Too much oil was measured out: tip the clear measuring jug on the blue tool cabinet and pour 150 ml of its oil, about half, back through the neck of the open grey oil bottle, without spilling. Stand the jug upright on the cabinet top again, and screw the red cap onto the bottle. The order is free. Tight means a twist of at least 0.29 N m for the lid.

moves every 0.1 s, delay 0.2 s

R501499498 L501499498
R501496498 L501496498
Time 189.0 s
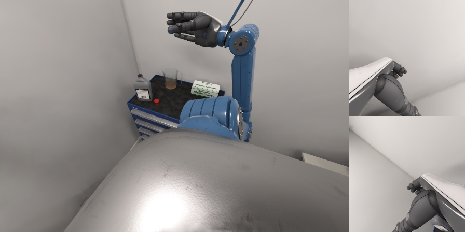C549 R496527391400500495495497600136t521485675i530648677m506649678r482650673l460647646e590634337 L338540303548496588587486452136t521515675i530352677m506351678r482350673l460353646e380629184

R501490498e500491501 L500490498e500491501
R501482498e499483500 L500482498e500483501
R501475498e500476502 L501475498e499476501
R501472497e502474505 L502473498e497475502
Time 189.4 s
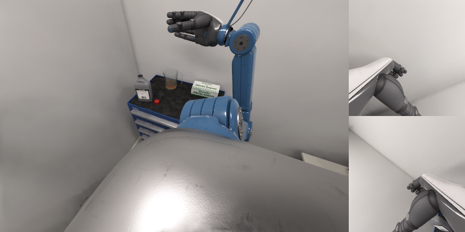C549 R496527391400500495495497600136t521485675i530648677m506649678r482650673l460647646e590633338 L338540303548496588587486452136t521515675i530352677m506351678r482350673l460353646e379629184

R501473498e502474505 L501473498e498476502
R501476498e500477502 L500476498e499477502
R501478498e499479500 L500478498e500479501
R500478498e499479500 L501478498e500479501
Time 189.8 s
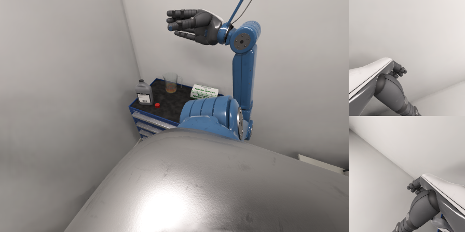C549 R496525391400500495495497600136t521485675i530648677m506649678r482650673l460647646e590632339 L338538303548496588587486452136t521515675i530352677m506351678r482350673l460353646e379628184

R501479498e499480499 L501479498e501479500
R501484498e498484494 L501484498e503482499
R501492498e498492495 L501492498
Re499498498
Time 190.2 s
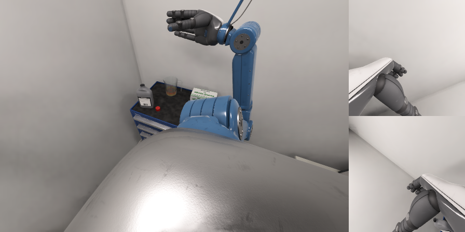C549 R496527391400500495495497600136t521485675i530648677m506649678r482650673l460647646e590633338 L338540303548496588587486452136t521515675i530352677m506351678r482350673l460353646e379629184

R501499498
hold
hold
R505501499t500501501i500499501m500498500r500498500l500499501 L504499500500500502500
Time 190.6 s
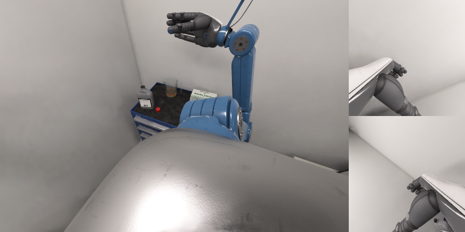C549 R496527391400500495495497600136t521485675i530648677m506649678r482650673l460647646e590634337 L338540303548496588587486452136t521515675i530352677m506351678r482350673l460353646e380629184

R509504501500501500500t500501500m500499500r500496500l500497502 L508500502500500504500
R516510503500503500500t500511503i500493502m500495500 L513503508501500507500
R521515506499504499500t500502501i500498501m500497500r500498500 L519505513501501510500
R525522511498506498500 L526507518500501514500
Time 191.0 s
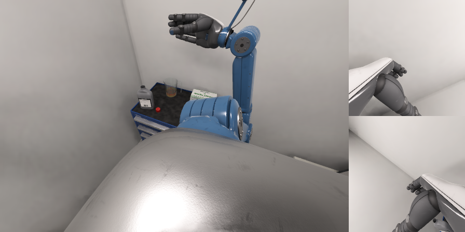C549 R499530392400500497497497600136t521488676i530644678m506647678r482646673l460644648e590636334 L340541305548499588587491452136t521515675i530352677m506351678r482350673l460353646e381630184

R525527517498508498500t500497499 L530507521500501516500
R520532521498510498500 L533508524501501518500e499500496
R514534525498511497500 L534509525501502519500e496497492
R507535528498512497500 L533510524500501519500e499499499
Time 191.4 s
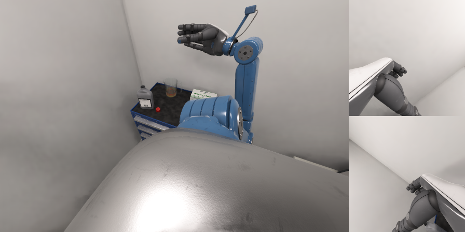C549 R509541400400503508508500600135t522489676i530644678m506645678r482646673l460643648e588642322 L352545314549510587586511451136t521515675i530352677m506351678r482350673l460353646e382632185

R501537531497513497500 L533510524500501518500
R499538534497514497500 L534510526501501518500
R499538534497514496500 L533510527501502519500
R499538534497514496500 L532509528501502519500e493491504
